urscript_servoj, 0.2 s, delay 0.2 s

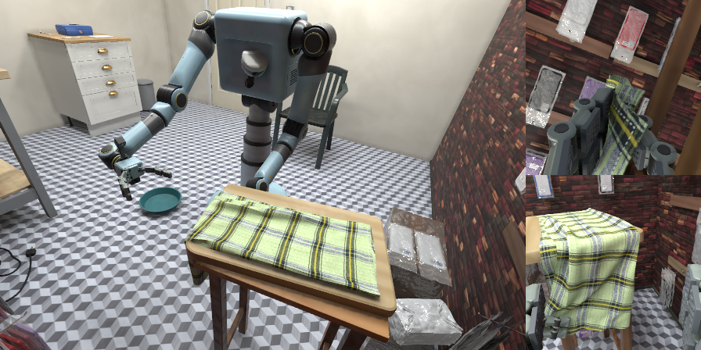R joints 47 -2 30 92 -79 71, 624 3 744, 17 99 0, 99 -17 -1, 104. L joints -1 -7 76 -39 -2 -127, 534 184 543, 92 -1 -39, -13 94 -33, 3. Torso joints 316. Camera 996 544 1174, -75 -38 -54, -49 87 7
servoj([0.8231, -0.0282, 0.5246, 1.6132, -1.3860, 1.2440]) # right
rq_move(0) # right
servoj([-0.0093, -0.1222, 1.3200, -0.6865, -0.0355, -2.2157]) # left
rq_move(248) # left
set_torso([0.316])

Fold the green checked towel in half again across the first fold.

servoj([0.8219, -0.0285, 0.5273, 1.6122, -1.3847, 1.2455]) # right
servoj([-0.1426, -0.1268, 1.6051, 0.0695, -0.1630, -2.8078]) # left
rq_move(255) # left
